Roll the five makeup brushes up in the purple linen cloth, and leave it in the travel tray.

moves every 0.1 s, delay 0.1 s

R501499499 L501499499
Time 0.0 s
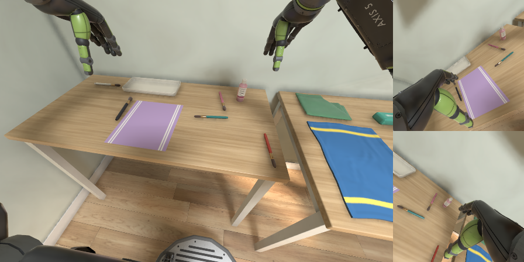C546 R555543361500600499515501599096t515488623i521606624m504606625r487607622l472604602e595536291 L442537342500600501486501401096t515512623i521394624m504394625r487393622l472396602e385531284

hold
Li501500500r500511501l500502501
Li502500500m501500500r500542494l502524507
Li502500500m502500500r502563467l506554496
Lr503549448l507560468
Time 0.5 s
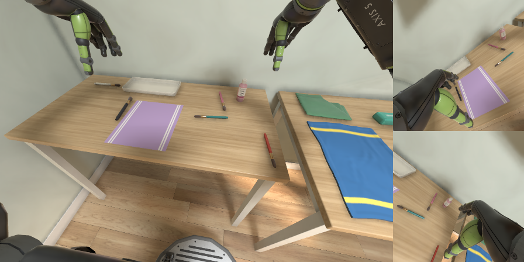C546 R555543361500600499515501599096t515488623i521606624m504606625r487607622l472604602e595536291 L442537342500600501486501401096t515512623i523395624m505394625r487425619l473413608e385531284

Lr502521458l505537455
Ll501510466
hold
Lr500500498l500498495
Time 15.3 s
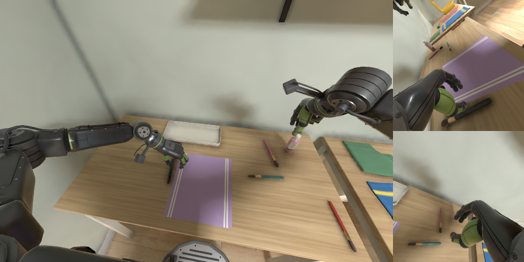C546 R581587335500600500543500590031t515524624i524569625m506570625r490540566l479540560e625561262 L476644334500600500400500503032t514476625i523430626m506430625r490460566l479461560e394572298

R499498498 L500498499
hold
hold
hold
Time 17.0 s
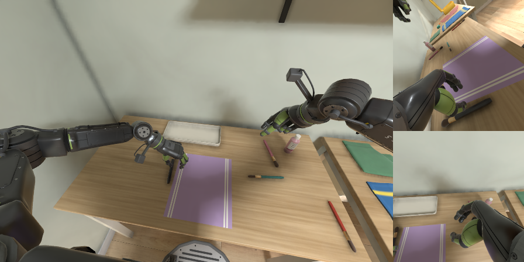C546 R557593336443582503552533579031t515524624i524569625m506570625r490540566l479540560e625561262 L476644334500600500400500503032t514476625i523430626m506430625r490460566l479461560e394572298

R470496499489517533500e501499499
R471492500487519535500e501500498
R475491501483521536500e501501498
R478488504481522537500e500498500
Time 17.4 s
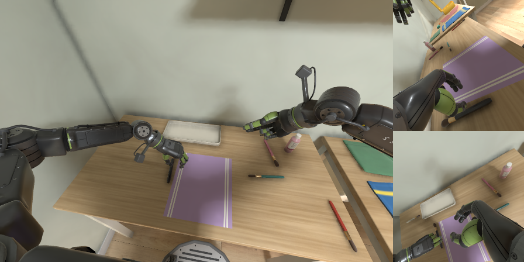C546 R542589337412546512544569557031t515524624i524569625m506570625r490540566l479540560e625560261 L476643334500600499400500503032t514476625i523430626m506430625r490460566l479461560e394572298

R482488506478524538500e500500500
R487487508475525540500e501502498
R493487511473526541500e501500498
R500490515471527542500e501500498
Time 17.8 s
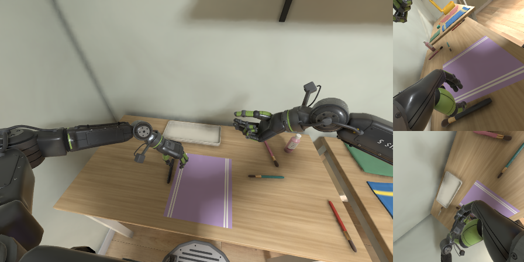C546 R533582342410495544500599512031t515524624i524569625m506570625r490540566l479540560e626560261 L476644334500600500400500503032t514476625i523430626m506430625r490460566l479461560e394572298

R505491517469527543500e500500500
R508490518466527545500e500500500
R508488519465527548500e498498504
R508488520464527550500
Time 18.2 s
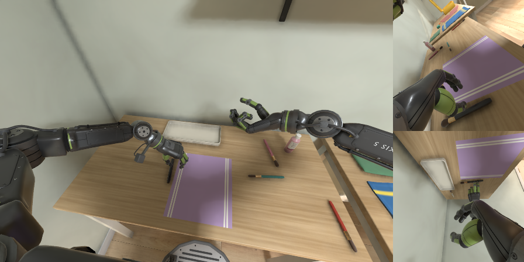C546 R536578351443479579444581481031t515524624i524569625m506570625r490540566l479540560e626560260 L476644334500600499400500503032t514476625i523430626m506430625r490460566l479461560e394572298

R511494520463526551500
R514497519464527550500
R519507518465528549500
R523514515466529548500e496496508
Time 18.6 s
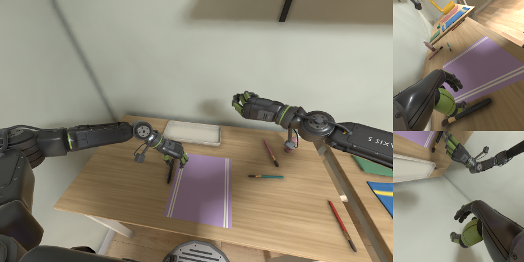C546 R543576361491506599401506491031t515524624i524569625m506570625r490540566l479540560e624557263 L476644334500600500400500503032t514476625i523430626m506430625r490460566l479461560e394572298

R525521511467531546500e496493509
R526524506470532543500e495492508 Le501499501
R528530501471534541500e495493508 Le501500501
R528533495473536538500e495494507
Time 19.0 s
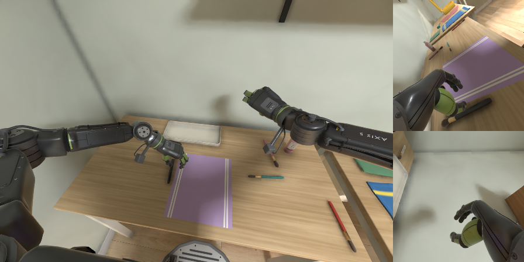C546 R555587366513557581427450547031t515524624i524569625m506570625r490540566l479540560e623555266 L476644334500600500400500503032t514476625i523430626m506430625r490460566l479461560e394571298

R528533489476537533500e494494508
R528534483478538529500e495493507
R527531479480538525500e495491507
R526529476482538521500e494491508
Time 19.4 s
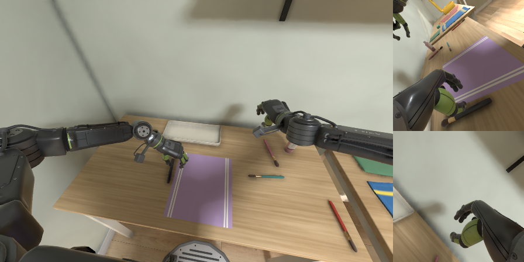C546 R570605360509590542504458591031t515524624i524569625m506570625r490540566l479540560e621550269 L476643334500600500400500503032t514476625i523430626m506430625r490460566l479461560e394571298

R525528474484538518500e494493508
R524525473487537514500e495495507
R522520475489536511500e494496508
R520516476491534508500e493498509
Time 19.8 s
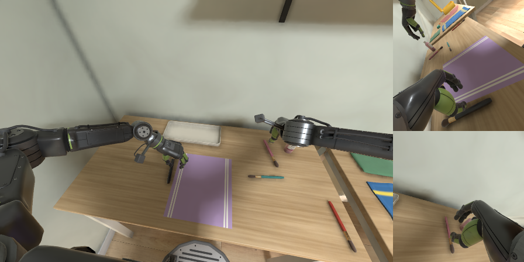C546 R579617349501598520556483581031t515524624i524569625m506570625r490540566l479540560e619549271 L476644334500600500400500503032t514476625i523430626m506430625r490460566l479461560e394572298

R517513477492531506500e494498508
R515510478493528504500e494497507
R513508479494525502500e494497507
R511505480495522500500e495498506
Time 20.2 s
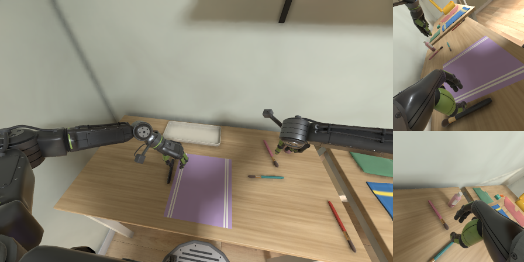C546 R587623338497600508589499546031t515524624i524569625m506570625r490540566l479540560e617548273 L476644334500600500400500503032t514476625i523430626m506430625r490460566l479461560e394571298

R509502483496519499500e495498506
R507503485496516499500e496500505
R505501488497513499500e497500504
R504500490498509499500e497498503
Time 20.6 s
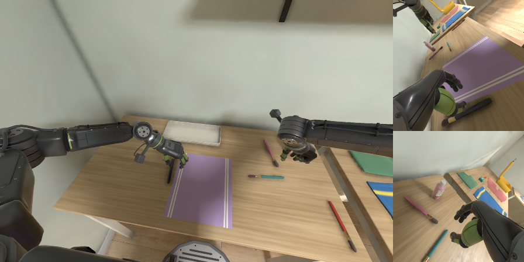C546 R592625331499600502599501517031t515524624i524569625m506570625r490540566l479540560e616547275 L476644334500600500400500503032t514476625i523430626m506430625r490460566l479461560e394571298

R502499493499506499500
R501499496
R500499498
hold
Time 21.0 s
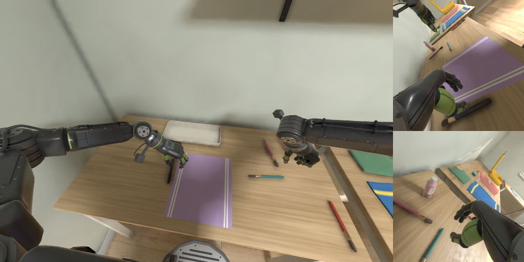C546 R593625328500600501600500507031t515524624i524569625m506570625r490540566l479540560e615546276 L476643334500600500400500503032t514476625i523430626m506430625r490460566l479461560e394571298

hold
B501502500
B505511499
B512523498
B516530498
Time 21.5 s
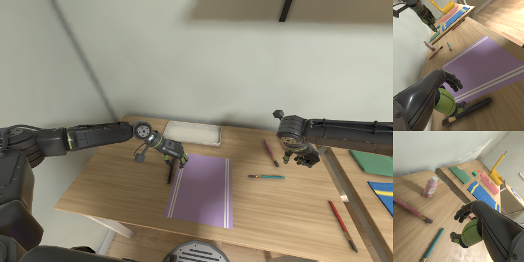C546 R592626328500600501600500507031t515524624i524569625m506570625r490540566l479540560e614546277 L475643334499600500400500503032t514476625i523430626m506430625r490460566l479461560e392571299

L494502503500500499500 B514528499
B508517500
hold
hold
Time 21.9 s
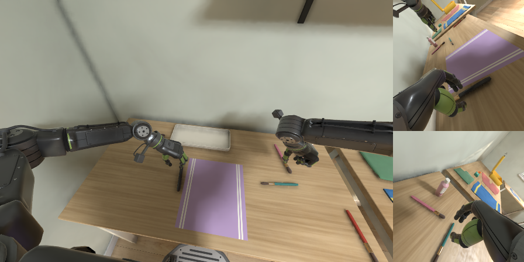C546 R594625327501600500600499507031t515524624i524569625m506570625r490540566l479540560e618546273 L477644333501600499400501503032t514476625i523430626m506430625r490460566l479461560e397571295

hold
hold
R495499504499500500500
R495499503
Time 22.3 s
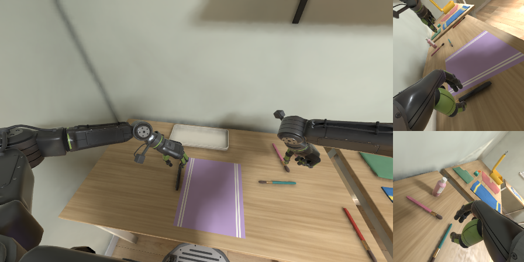C546 R592626328500600501600500507031t515524624i524569625m506570625r490540566l479540560e614546277 L475643334500600500400500503032t514476625i523430626m506430625r490460566l479461560e392571299

hold
hold
hold
L506513498500502500500
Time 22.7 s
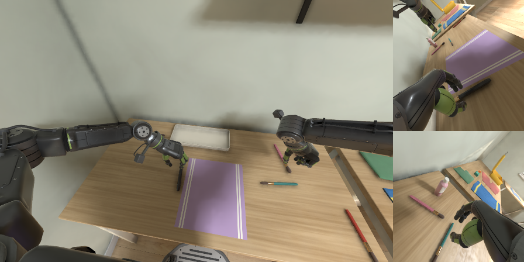C546 R593626328500600500600500507031t515524624i524569625m506570625r490540566l479540560e616546275 L476644334500600500400500503032t514476625i523430626m506430625r490460566l479461560e394571297

L510527498500504500500
L508528498
L504522499
L501517498
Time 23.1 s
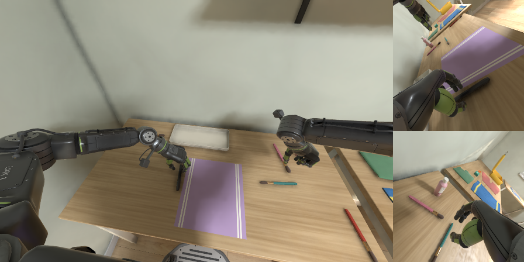C546 R593626328500600500600500507031t515524624i524569625m506570625r490540566l479540560e615546276 L479654334500600500400500507032t514476625i523430626m506430625r490460566l479461560e398578299

L500513498
L499510498t500499500
L498510498500501500500
L498510498t500498500
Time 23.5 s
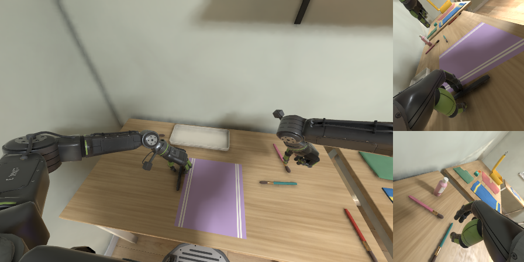C546 R593625328500600500600500507031t515524624i524569625m506570625r490540566l479540560e615547277 L479656335500600501400500507033t515478624i523430626m506430625r490460566l479461560e399579301

hold
R500500501 L498509497t499494500i500505500m501505500
R503506507 L498505497t499495500
R506512514 L498501497i500506500m500505500
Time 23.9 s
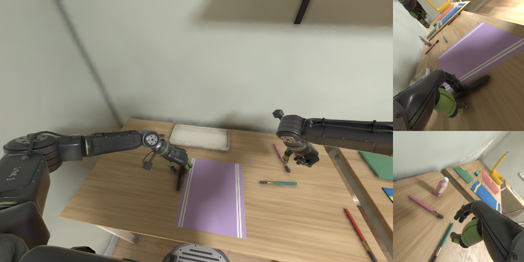C546 R593626329500600500600500507031t515524624i524569625m506570625r490540566l479540560e614547277 L480656335500600501400500507031t516478625i524431626m506433625r490460566l479461560e399579301

R509517520 L499500498t500494500i500506500m500505500
R510521523 L501500498t500494500i500506500m500505500
R512523525 L502500498t500493500i500506500m500505500
R513524527 L503500498t500492500i500507500m500505500
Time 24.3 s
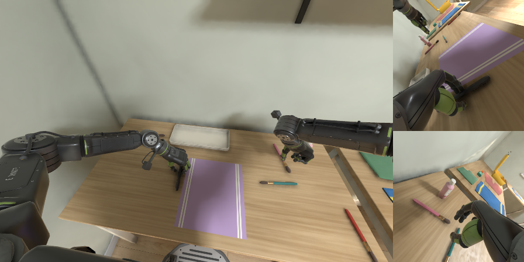C546 R598635338500600499600500507031t515524624i524569625m506570625r490540566l479540560e610553281 L479656334500600500400500507020t515474625i524439626m507439625r490460566l479461560e399579300

R513522525e484514515 L503500498t500492499i500506499m500505500
R510519521 L502500498t500492499i500507499m500505500
R506510512 Lt500495499i500502500m500501500
R502503503 L501499498t501491498i499504499m499502499r500500499l500500499
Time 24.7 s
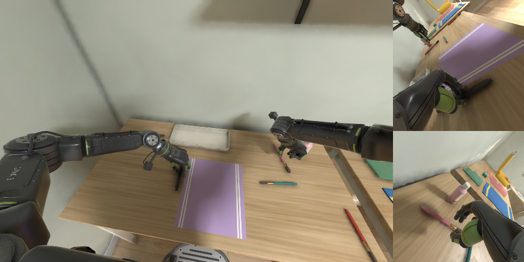C546 R603645348500600499600500507031t515524624i524569625m506570625r490540566l479540560e605559286 L480656334500600500400500507012t515471626i525444626m507443626r490460566l479461560e400579300

L502492497t501486496i498505497m499504497r500500497l500500497
L504485496500499500500t501484495i498507497m499506497l501500497e500490504
L506481496500493500500m500506497r500500497
L508482495500486500500t502486496r500500497l501499498
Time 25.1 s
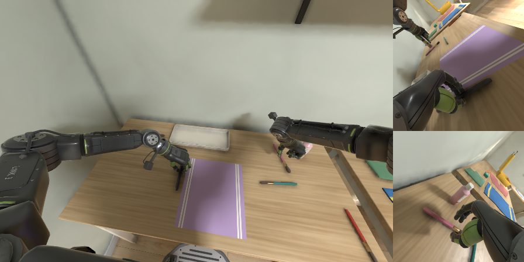C546 R603645349500600500600500507031t515524624i524569625m506570625r490540566l479540560e605559286 L481653333500600500400500507011t515469625i524444626m506443625r490460564l479461558e399577300

L510485495500483500500i498508497r500500497l501500498
L511487494500482500500r500500497l500500498
L512490492500482501500r500500497l500500498
L514492492500482500500
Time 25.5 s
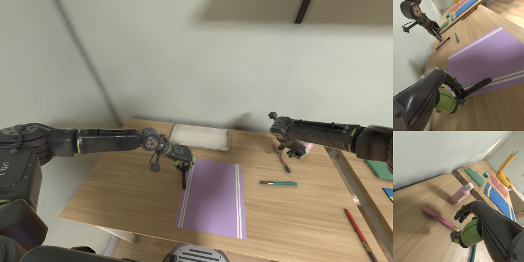C546 R603645349500600500600500507031t515524624i524569625m506570625r490540566l479540560e605559286 L486646331500600500402500480011t515469625i524444626m506443625r490460560l479460555e398571301

L515494491500482500500r500499497l500499498
L516496491500482500500
L516498491500482500500
L516499491500482500500r500499499l500499498
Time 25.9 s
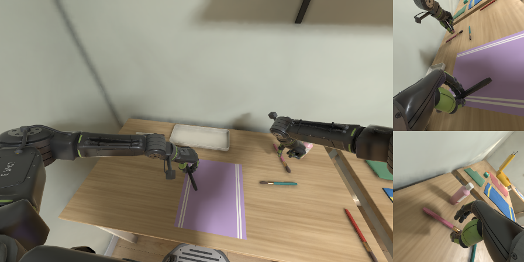C546 R603645349500600500600500507031t515524624i524569625m506570625r490540566l479540560e605559286 L493644327500600500411500454011t515469625i523444626m506443625r490459557l478459552e400577302

L516499492500482500500
L515500492500482500500
L515500491500482500500r499499499e520517505
L516500491500482500500e523516506
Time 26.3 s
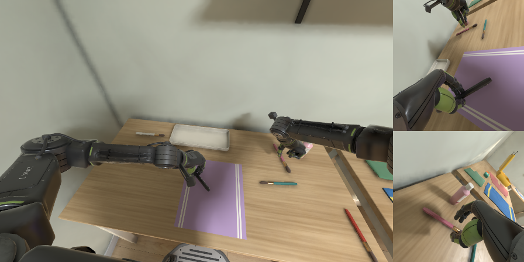C546 R603645349500600500600500507031t515524624i524569625m506570625r490540566l479540560e605559286 L499644325500600500424500435011t515469625i523444626m506443625r490458557l478458551e405583302

L516500492500482500500e525517505
L515501491500482500500e527518504
L515501491500482501500
R499498499 L515500491500482501500
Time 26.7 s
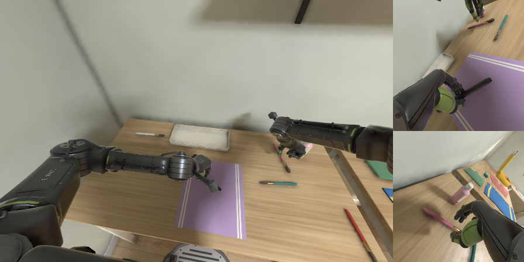C546 R603645349500600500600500507031t515524624i524569625m506570625r490540566l479540560e605559286 L506645321500600500445500416011t515469625i523444626m506443625r490458556l478458551e416591305

L515500491500482500500
L515500491500483500500
L515500491500483501500
L514500492501483501500
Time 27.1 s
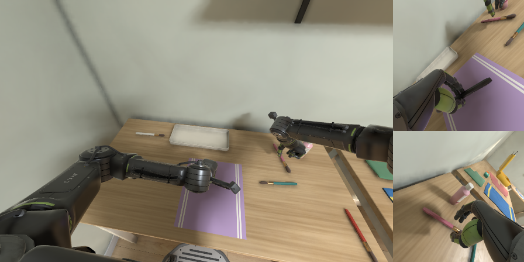C546 R603645349500600500600500507031t515524624i524569625m506570625r490540566l479540560e605559286 L513645318500600499470499405011t515469625i523444626m506443625r490458556l478458551e429598305

L508500494501490500500
L502499498500497500500
hold
hold
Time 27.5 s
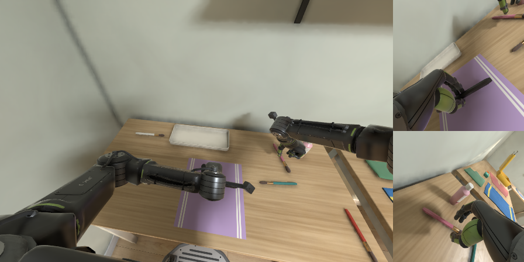C546 R602645349500600500600500507031t515524624i524569625m506570625r490540566l479540560e604559286 L517645316500600500486500401011t515469625i523444626m506443625r490458556l478458551e438602304

L499499499
hold
R499498499 L499500498
hold
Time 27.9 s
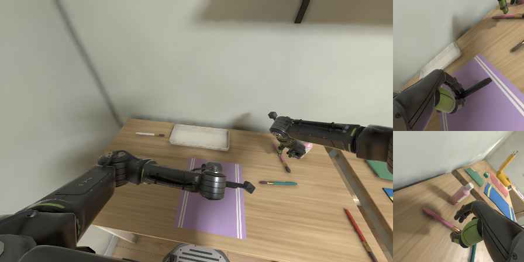C546 R603645349500600500600500507031t515524624i524569625m506570625r490540566l479540560e605559286 L517646316500600500486500401011t515469625i523444626m506443625r490458556l478458551e438602304

R498498499
hold
hold
R504510499 L499507497
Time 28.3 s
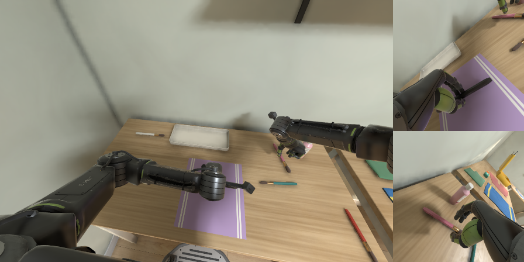C546 R602644349500600500600500507031t515524624i524569625m506570625r490540566l479540560e605559286 L517646316500600500486500401011t515469625i523444626m506443625r490458556l478458551e438602304

R509521499 L500516495e500504497
R507523499 L500517496
R503518499 L500513498
R501514499 L499511499
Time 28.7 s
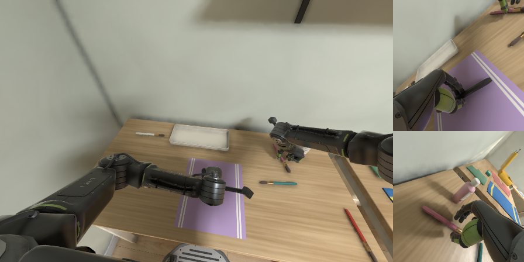C546 R605654349500600500600500507031t515524624i524569625m506570625r490540566l479540560e603565287 L517653315499600500486500401011t515469625i523444626m506443625r490458556l478458551e438605302

R500510499 L499508499
R499504499 L498504499
hold
R499502498 L499499500500501500500
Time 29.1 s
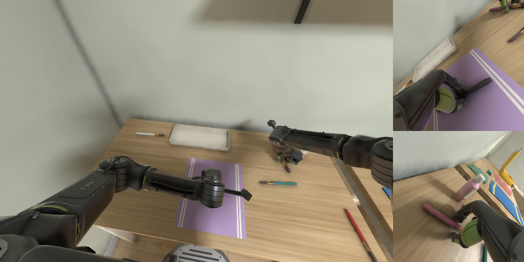C546 R606656349500600500600500507031t515524624i524570625m506570625r490540566l479540560e603566287 L517655315500600500486500401011t515469625i523444626m506443625r490458556l478458551e438606302

L500499500
hold
Rt501500500
Ri500501500m501499500
Rt501505500i500495500m500495500 Lt500493499i500504499m500504499
R499501498 L499498499t501500500i500501500m500501500
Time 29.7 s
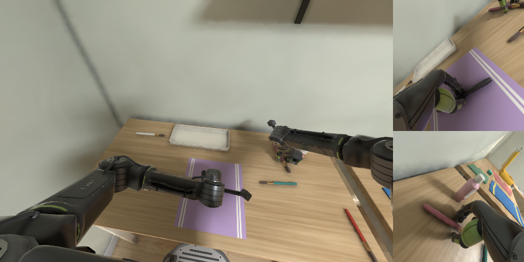C546 R606656349500600500600500507031t515524624i524569625m506570625r490540566l479540560e603566287 L517655315500600500485500401011t515469625i524444626m507443625r490458556l478458551e438605302

R499500498i500495500m500495500 Lt500502500i500498500m500498500
Rt500506500i500494500m500495500 L500497500t500504500i500496500m500496500
Rt500506500i500495500m500495500 L497491503t500508499i501487499m500488499r500501502l500501501
Rt500506500i500494500m500495500 L490481507i500487499m500489499r501503503l501502505
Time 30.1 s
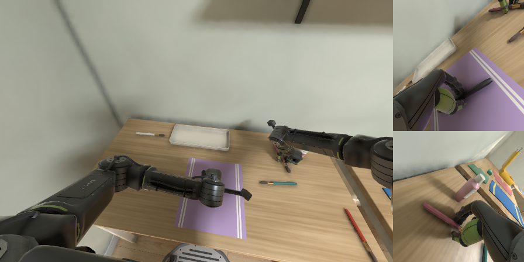C546 R605656349499600500600500507019t515528625i524562626m506562625r490540566l479540560e603566287 L517654315500600500485500401022t515474625i524438626m507438626r490458556l478459551e437605302

Rt500507500i500494500m500495500 L481475514500499500500t500503500i499491500r500501506l500501504
Rt500508499i500494500m500495500 L473474522t500499500i499497500r500501504l501502504e473480509
Rt500508499i500494500m500495500 L467479528r500500503l501501504e466477507
R500501498t501505498i499498499m500499499 L463488531i500501500r500500502l501501504e462480500
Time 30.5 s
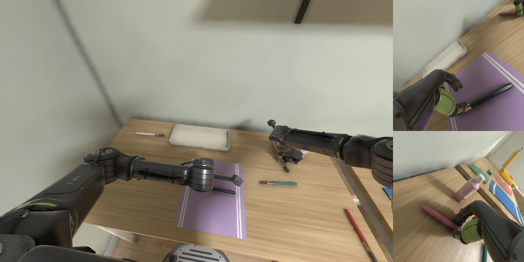C546 R606656349499600500600501507012t515530626i524557626m506557626r490540566l479540560e603566287 L508644323500600500485500401032t515477625i523430625m507430625r490460562l478461556e430599305

R498497498t501510497i499496498m500498498l500500499 L461495533500499500500r500500502e461483495
R494490497t501514496i498495498m500496498r500500497l500500497 L460499534r500500502e463484493
R489481495t502515496i498493497m499494497 L460500533r500500502e466485491
R483476493500498500500i498492497r500500497l501500497 L460500533r500500502e469485490
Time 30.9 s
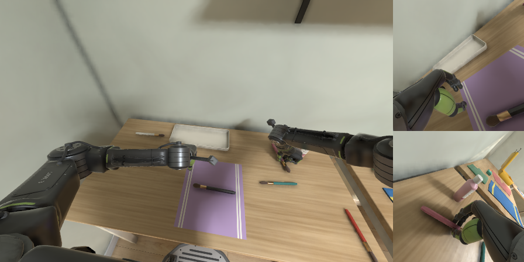C546 R604653348500600500600500507010t514532625i524557626m507557626r490540564l478540558e603565286 L491643337499600499486499401031t515476625i523430625m507430625r490460564l479461559e413591303

R477476492500493500500m499493497r500500497l501501498e503482499 L460500533501499500500e473485490
R472480491500487500500t502514496l501501498e503483499 L460501533e477486491
R467487489500484500500r500500497l500500498e501488500 L460501534
R465494488500483500500 L460500534
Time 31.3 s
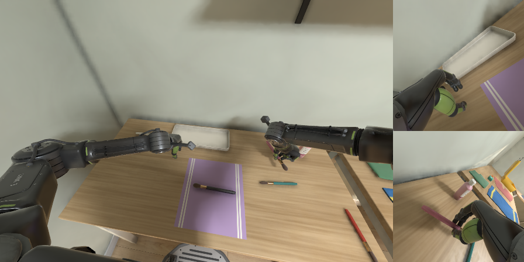C546 R591644344500600500597500524010t514532625i524557626m506557625r490540560l479540555e606556286 L471643354499600500487500401031t515476625i523430625m507430625r490460566l479461559e399583298

R464497489500482500500r500501497l500500498 L461500533
R464499489500482500500 L461500533500499499500
R464500488500483501500 L461500533
R464501487500483501500r500501499l500501498e492498507 L460500533501499500500e497490501
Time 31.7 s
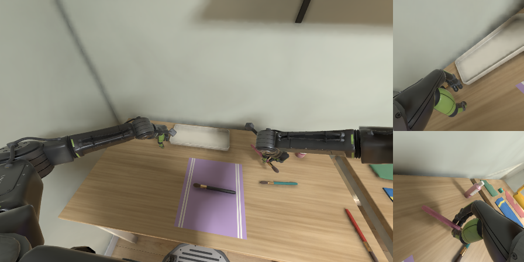C546 R577644340500600500589500546010t514532625i524557626m506557625r490541558l479540553e605555286 L456643367500600499488499401031t515476625i523430625m507430625r490460566l479461559e395580295

R465501488500483500500e490497508 L461500533e500492503
R465500489500483500500e490499508 L461500533501499500500
R464500488500483501500r499501499e489501508 L463501531
R464500488500483501500e487500509 L467499528
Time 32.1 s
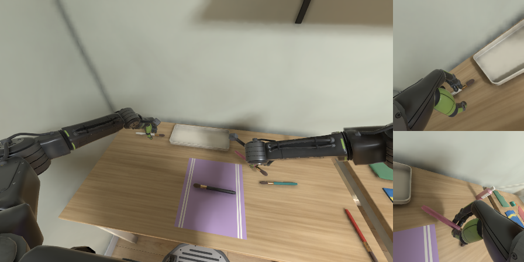C546 R559645335500600500571500570010t514532625i524557626m506557625r490542557l478541551e600555290 L436645384500600499489499401031t515476625i523430625m507430625r490460566l479461559e395577296

R465500488500483500500 L477499520
R465500488500483500500 L489499508
R465500487500483501500
R465500487500482501500e484501509
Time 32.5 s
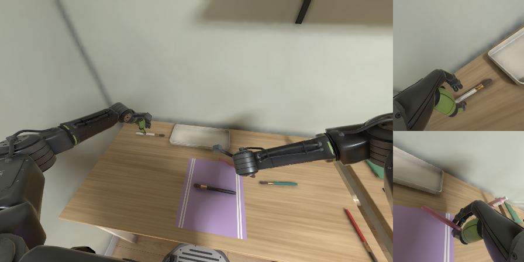C546 R546645330500600500553500585010t514532625i524557626m506557625r490542556l478541551e595556293 L430645389500600500489500401031t515476625i523430625m507430625r490460566l479461559e396577297

R465500488500482500500e482500509
R465500488500483500500e482501509
R465500488500483501500e481502508
R466501488500483501500e480501508
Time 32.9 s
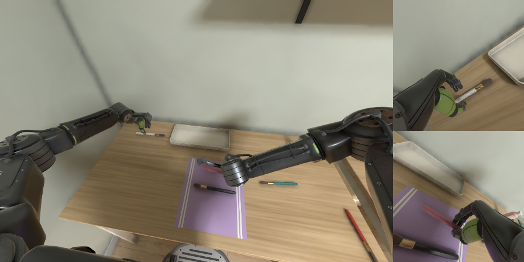C546 R530645325500600500529500596010t514532625i524557626m506557625r490542556l478541551e588556297 L430644389500600500489500401031t515476625i523430625m507430625r490460566l479461559e396577298

R475500491500487500500e484501506
R489499495
hold
R501499499500500501500
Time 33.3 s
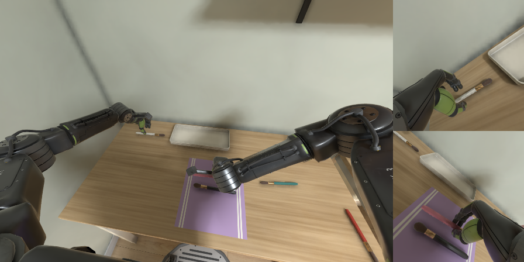C546 R521645322500600500514500599010t514532625i524557626m506557625r490542556l478541551e582556300 L430644389500600500489500401031t515476625i523430625m507430625r490460566l479461559e397577298

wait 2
R501499499
L501498499
R503499499 L502498499
hold
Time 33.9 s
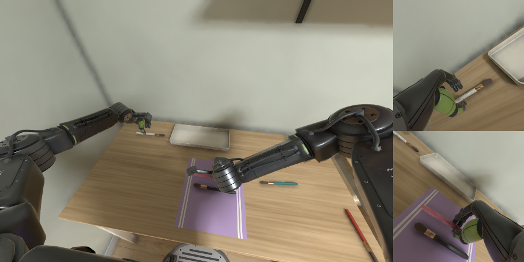C546 R521646322500600500514500599010t514532625i524557626m506557625r490542556l478541551e582556299 L430644389500600500489500401031t515476625i523430625m507430625r490460566l479461559e396577298

Rt501514496m500494497r500501499
hold
hold
R505508496 L503510502
